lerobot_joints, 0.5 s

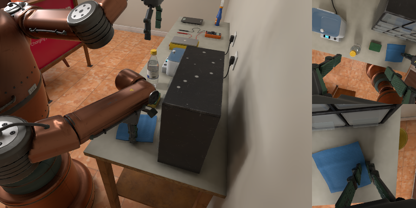R joints 87 16 -73 64 -98 86 -126, 567 117 824, 0 0 -100, 18 -98 0, 19. L joints 107 4 83 105 76 114 89, 531 466 1121, 0 0 -100, 0 -100 0, 138. Torso joints 337. Camera 776 -331 1434, -20 73 -66, 96 29 4
{"right_j1.pos": 86.9, "right_j2.pos": 15.7, "right_j3.pos": -72.9, "right_j4.pos": 63.6, "right_j5.pos": -98.2, "right_j6.pos": 86.1, "right_j7.pos": -126.2, "right_grip.pos": 14, "left_j1.pos": 107.1, "left_j2.pos": 3.5, "left_j3.pos": 82.6, "left_j4.pos": 104.5, "left_j5.pos": 76.0, "left_j6.pos": 113.9, "left_j7.pos": 89.1, "left_grip.pos": 100, "t1.pos": 336.9}

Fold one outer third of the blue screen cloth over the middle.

{"right_j1.pos": 86.9, "right_j2.pos": 15.3, "right_j3.pos": -72.8, "right_j4.pos": 63.1, "right_j5.pos": -98.1, "right_j6.pos": 86.2, "right_j7.pos": -126.1, "right_grip.pos": 3, "left_j1.pos": 107.1, "left_j2.pos": 3.5, "left_j3.pos": 82.6, "left_j4.pos": 104.5, "left_j5.pos": 76.1, "left_j6.pos": 113.9, "left_j7.pos": 89.1, "left_grip.pos": 100, "t1.pos": 336.9}
